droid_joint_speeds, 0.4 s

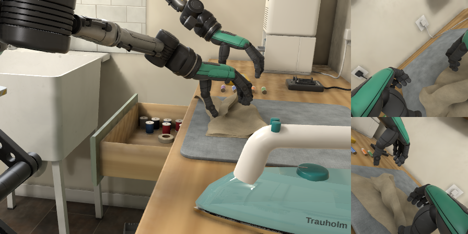R joints 91 1 -102 73 -154 47 -101, 608 186 217, 35 16 -92, 83 40 39, 59, tips 15 9 124, 21 83 125, 4 83 125, -13 84 121, -28 86 109. L joints -38 137 11 92 6 -2 125, 639 338 259, 27 -6 -96, -95 15 -28, 68, tips 15 -5 124, 21 -89 125, 4 -89 125, -13 -89 122, -27 -91 108. Torso joints 242. Camera 607 -720 471, -13 94 -31, 99 15 3

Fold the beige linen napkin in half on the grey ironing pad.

[0.02, -0.33, 0.24, -0.78, 1.37, -0.04, -1.57, 0.31, -0.001, 0.006, 0.000, 0.000, 0.000, 0.000, 0.000, 0.000, 0.000, 0.000, 0.000, 0.000, -0.001, 0.004, 0.000, -0.42, -0.60, 0.72, 0.09, -0.49, -0.21, -0.28, 0.24, 0.000, 0.000, 0.000, 0.000, 0.000, 0.000, 0.000, 0.000, 0.000, 0.000, 0.000, 0.000, 0.000, 0.000, 0.000, 0.001]
